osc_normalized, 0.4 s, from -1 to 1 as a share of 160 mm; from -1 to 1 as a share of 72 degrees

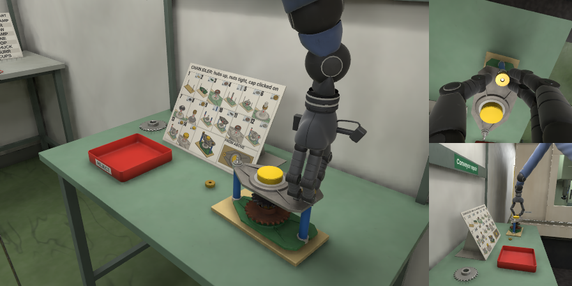R 160 -872 156, 0 0 -100, -86 52 0, 32, tips 0 -28 177, 15 26 178, -15 27 178. Base. Camera -477 -731 562, 90 8 -44, 9 -100 0

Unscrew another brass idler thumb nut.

[-0.015, -0.005, 0.000, 0.000, 0.002, -0.617, 0.57, 0.000, 0.000, 0.000, 0.000, 0.000, 0.000, 0.000, 0.000, 0.000, 0.000, 0.000, 0.000]
